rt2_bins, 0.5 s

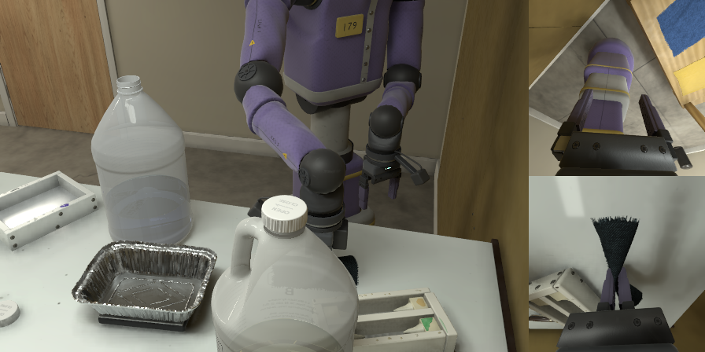R 410 -308 891, 0 0 -100, -80 61 0, 5. L 226 -29 831, 0 0 -100, 0 -100 0, 68. Camera 922 -674 1428, -76 41 -50, 48 88 -2

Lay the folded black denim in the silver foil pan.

0 127 129 181 128 128 128 231 128 128 128 128 128 128 0
